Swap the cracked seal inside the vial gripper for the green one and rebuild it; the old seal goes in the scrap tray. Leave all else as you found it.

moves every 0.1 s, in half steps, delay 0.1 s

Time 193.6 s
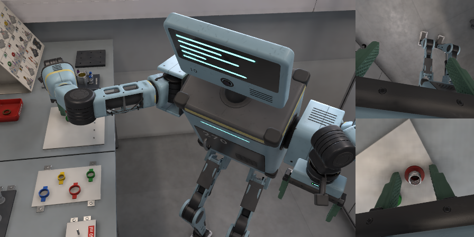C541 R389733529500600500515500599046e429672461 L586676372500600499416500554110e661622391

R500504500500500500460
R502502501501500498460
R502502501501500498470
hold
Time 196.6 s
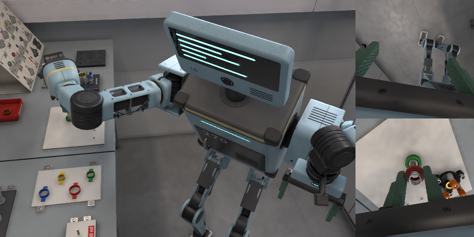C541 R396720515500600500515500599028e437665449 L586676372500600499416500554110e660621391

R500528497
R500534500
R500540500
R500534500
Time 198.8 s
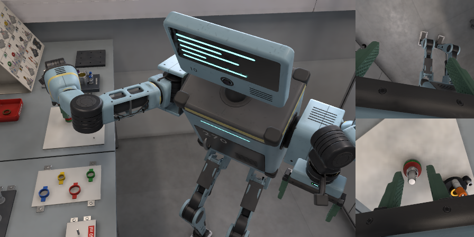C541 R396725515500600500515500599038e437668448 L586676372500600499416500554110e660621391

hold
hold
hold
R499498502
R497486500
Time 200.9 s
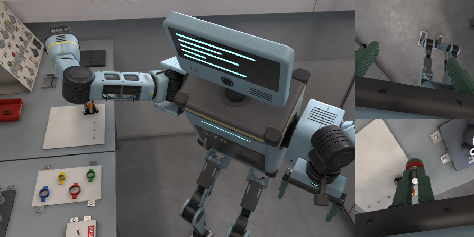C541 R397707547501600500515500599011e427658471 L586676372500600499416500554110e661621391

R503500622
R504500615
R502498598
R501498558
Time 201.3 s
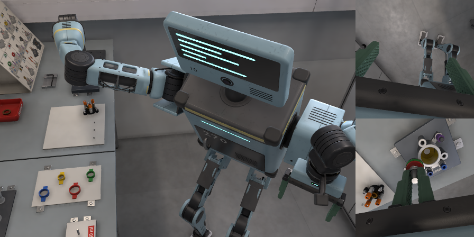C541 R399708572501600499515500599011e422658495 L586676372500600499416500554110e661621391

hold
R498498499502500501500
hold
hold
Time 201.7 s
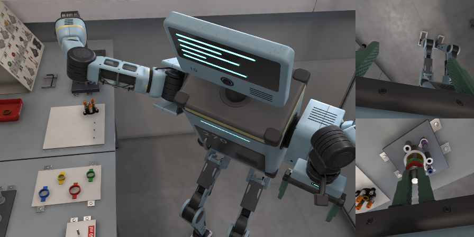C541 R399708577500600500515500599011e422659503 L586676372500600499416500554110e661621391

hold
R497510500
R497520500
R499526502
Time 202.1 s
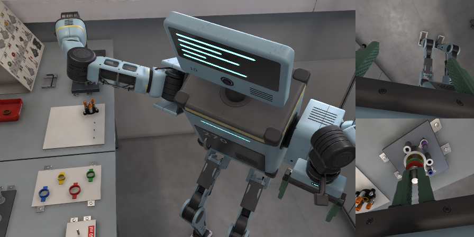C541 R399709577500600500515500599011e422659503 L586676372500600499416500554110e660621391

R502526501
R501532498
R501538498
R501530498
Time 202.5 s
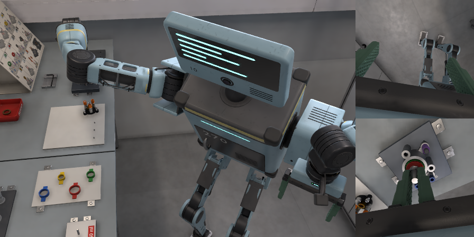C541 R398716577500600500515500599011e422661502 L586676372500600499416500554110e660621391

R501520498
hold
hold
hold
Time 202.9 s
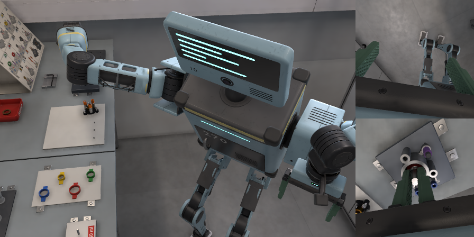C541 R398720577500600500515500599011e422662502 L586676372500600499416500554110e660621391

R501502498e502492501
R500504500
hold
hold
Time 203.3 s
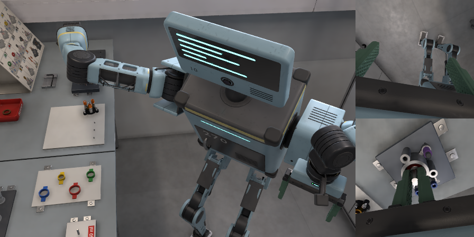C541 R398720577500600500515500599011e422661502 L586676372500600499416500554110e660621391

hold
R501504498500500500519
hold
R501504498
hold
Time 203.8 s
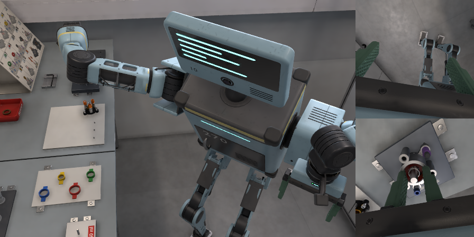C541 R399720577500600500515500599030e422661502 L586676372500600499416500554110e660621391

R501486496
R502454494
R513448469500500500530
R528476428
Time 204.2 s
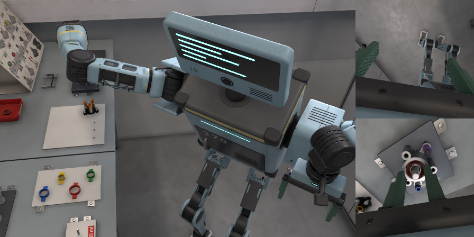C541 R399716577500600500515500599030e422660502 L586676372500600499416500554110e660621391

R538502397
R544514386
R546518385
R546520388
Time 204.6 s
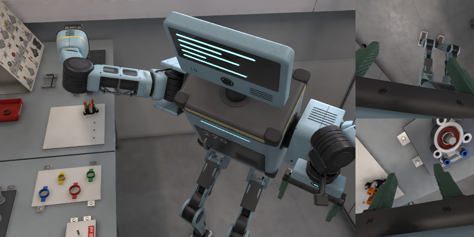C541 R406714557499600500515500599060e424657481 L586676372500600499416501554110e660621391

R543518391
R540516398
R530512426
R515508466
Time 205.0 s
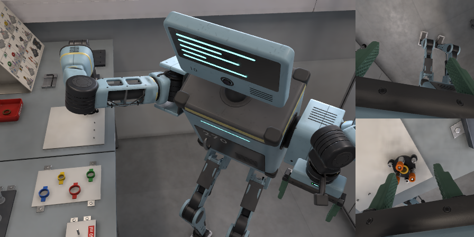C541 R414717533499600501515500599060e433659457 L586676372500600499416501554110e660621391

hold
hold
hold
R500528500
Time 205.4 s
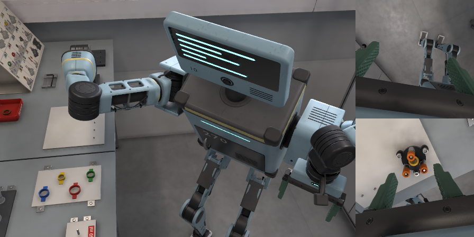C541 R416718529500600500516500599060e435659453 L586676372500600499416500554110e660621391

R499556502500502500500
R499562502
R500554500
R502538501
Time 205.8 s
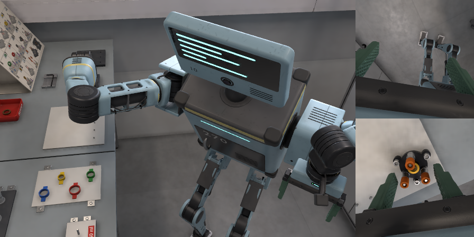C541 R416727529500600500516500599060e434664453 L586676372500600499416500554110e661621391

R502524501
R500512500e500496500
Re499494504
hold
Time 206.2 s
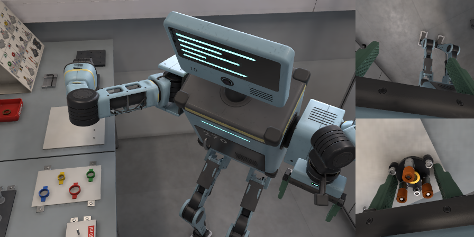C541 R416733529500600500516500599060e433666454 L586676372500600499416500554110e661621391

R500500500501500498460
R500500500501500498460
R500500500500500500460
R500500500500500500490
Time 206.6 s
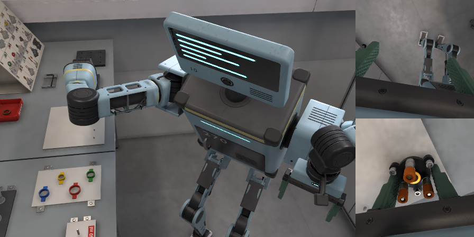C541 R416733529500600500516500599050e433666454 L586676372500600499416500554110e661622391

R500498500500500500490
R500486500500500500490
R500468500
R500448500
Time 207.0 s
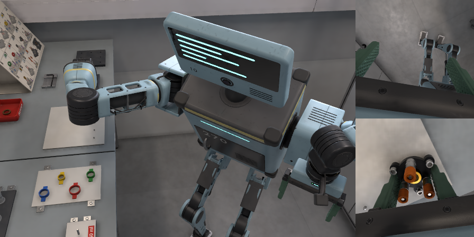C541 R416732529500600500516500599049e433665454 L586676372500600499416500554110e660622391

R498434499
R498430499
R500438500
R500462500
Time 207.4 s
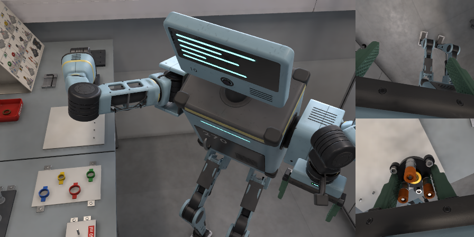C541 R416719529500600500516500599049e435660453 L586676372500600499416500554110e660622391

hold
hold
hold
hold
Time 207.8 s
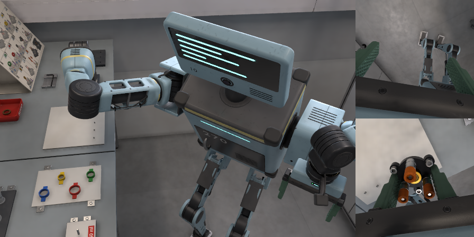C541 R416715529500600500516500599049e435658453 L586676372500600499416500554110e660622391

R488490534500516500500
R474482569500532500500
R466478591499544502500
R461478600500550503500
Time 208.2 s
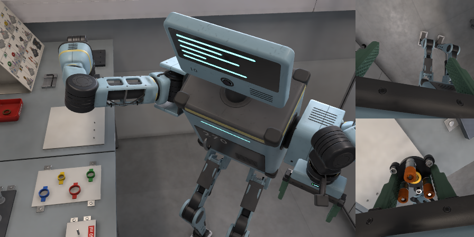C541 R412712539501600500532500595049e431658460 L586676372500600499416500554110e661622391

R460480602502548501500
R460484602502542501500
R462490603500542503500
R463496599500542503500
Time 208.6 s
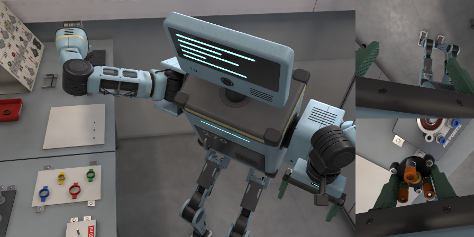C541 R405709561501600500562500578049e424658482 L586676372500600499416500554110e661622391

R472508575502534501500
R480518546502522501500
R489512520500510503500
hold
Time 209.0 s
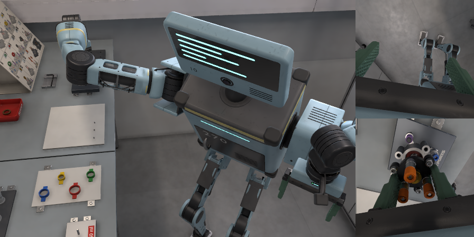C541 R400711576500600500578500563049e422661500 L586676372500600499416500554110e661622391

R500498500
hold
R500500500
R500508500
R500516500
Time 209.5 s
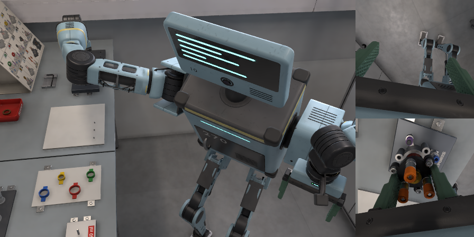C541 R400711576500600500578500562049e422661501 L586676372500600499416500554110e660622391

R500518500501500498500
R500516500
R500516500
R502516501
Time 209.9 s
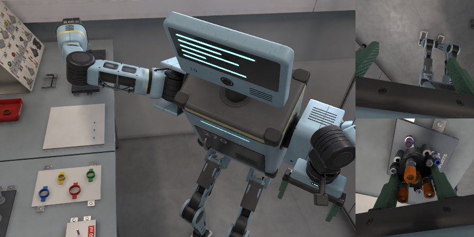C541 R399715576500600500578500562049e422662501 L586676372500600499416500554110e660622391

R502510501
R500502500
hold
hold
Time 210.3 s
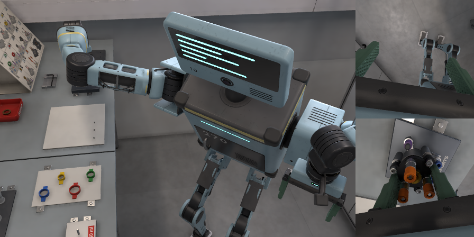C541 R399717576500600500578500562049e422663501 L586676372500600499416500554110e660622391

hold
R500504500
R501510498
R501512498
R500512500
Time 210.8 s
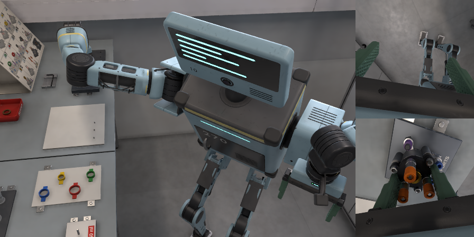C541 R400719576500600500578500562049e421663501 L586676372500600499416500554110e660622391

hold
hold
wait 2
R500504500500500500514
R500504500500500500511
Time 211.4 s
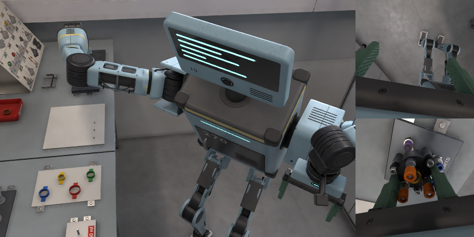C541 R399720576500600500578500562049e421663501 L586676372500600499416500554110e660622391

hold
hold
R500498500
R500474500
R498444499
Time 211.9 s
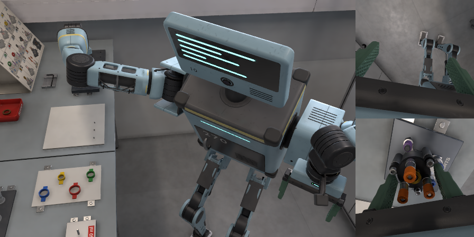C541 R400719576500600500578500562060e421664501 L586676372500600499416500554110e660622391

R497436497498496499500
R493442499498490499460
R487462500497472495460
R483484499496450489460
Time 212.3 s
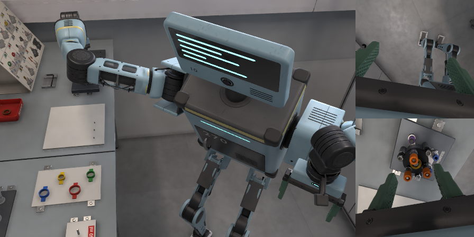C541 R398707576501600500574499567053e422660502 L586676372500600499416500554110e660622391

R477496499496438486467
R476500498495434488500
R474500500495434488500
R474500500495434488500
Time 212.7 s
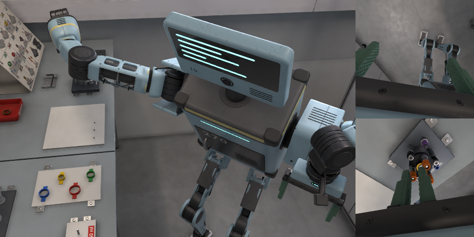C541 R394706576511599499536497593013e422660506 L586676372500600499416500554110e660622391

R474500500495434488500
R476500501495436488500
R483500502498458490500
R494500501500484497500
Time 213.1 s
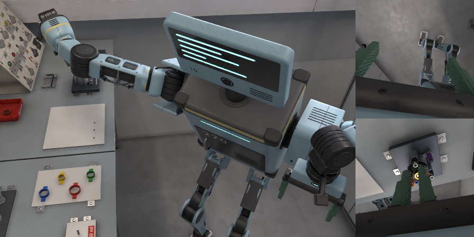C541 R388706576520598502489500599013e423661512 L586676372500600499416500554110e661622391

R498500499
hold
R500502500
R504518498
